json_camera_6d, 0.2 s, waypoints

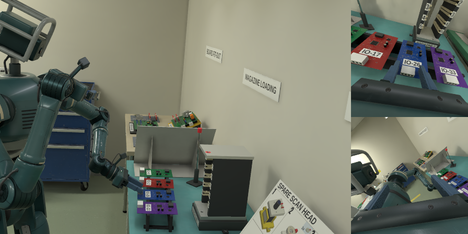R -309 -102 1228, 0 -11 99, 87 49 5, 110. L -153 304 1702, 84 51 19, 8 23 -97, 50. Base. Camera 798, 8 -97 -23
{"right": {"position": [-0.309, -0.102, 1.228], "rotation": [0.489, -0.867, -0.097, 0.872, 0.487, 0.051], "gripper": 0.110}, "left": {"position": [-0.153, 0.304, 1.702], "rotation": [0.535, -0.832, -0.150, 0.084, 0.229, -0.970], "gripper": 0.050}, "base": [0.000, 0.000, 0.000]}

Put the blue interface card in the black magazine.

{"right": {"position": [-0.309, -0.102, 1.229], "rotation": [0.489, -0.867, -0.098, 0.872, 0.486, 0.051], "gripper": 0.110}, "left": {"position": [-0.151, 0.311, 1.705], "rotation": [0.536, -0.830, -0.150, 0.083, 0.229, -0.970], "gripper": 0.050}, "base": [0.000, 0.000, 0.000]}
